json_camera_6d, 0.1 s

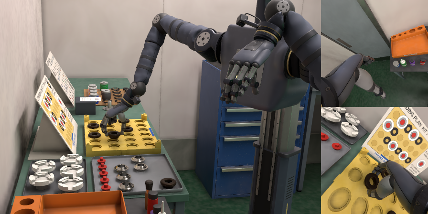R -205 113 1850, -3 96 28, -98 2 -19, 52, tips 15 13 124, 24 80 126, 6 81 125, -10 42 56, -22 42 51. L 199 -34 1033, -3 96 28, 76 -16 63, 96, tips 15 12 123, 21 -106 124, 4 -106 125, -13 -107 122, -28 -104 102. Base. Camera 1524, 3 -96 -28
{"right": {"position": [-0.205, 0.113, 1.850], "rotation": [0.193, 0.281, -0.940, -0.981, 0.023, -0.195], "gripper": 0.052, "thumb": [0.015, 0.013, 0.124], "index": [0.024, 0.080, 0.126], "middle": [0.006, 0.081, 0.125], "ring": [-0.010, 0.042, 0.056], "little": [-0.022, 0.042, 0.051]}, "left": {"position": [0.199, -0.034, 1.033], "rotation": [-0.649, -0.235, 0.724, 0.760, -0.158, 0.630], "gripper": 0.096, "thumb": [0.015, 0.012, 0.123], "index": [0.021, -0.106, 0.124], "middle": [0.004, -0.106, 0.125], "ring": [-0.013, -0.107, 0.122], "little": [-0.028, -0.104, 0.102]}, "base": [0.000, 0.000, 0.000]}

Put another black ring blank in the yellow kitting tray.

{"right": {"position": [-0.211, 0.112, 1.857], "rotation": [0.174, 0.280, -0.944, -0.984, 0.017, -0.176], "gripper": 0.038, "thumb": [0.015, 0.029, 0.122], "index": [0.023, 0.072, 0.125], "middle": [0.006, 0.073, 0.124], "ring": [-0.010, 0.042, 0.056], "little": [-0.021, 0.041, 0.051]}, "left": {"position": [0.200, -0.033, 1.033], "rotation": [-0.649, -0.235, 0.723, 0.760, -0.158, 0.631], "gripper": 0.096, "thumb": [0.015, 0.012, 0.123], "index": [0.021, -0.106, 0.124], "middle": [0.004, -0.106, 0.125], "ring": [-0.013, -0.107, 0.122], "little": [-0.028, -0.104, 0.102]}, "base": [0.000, 0.000, 0.000]}
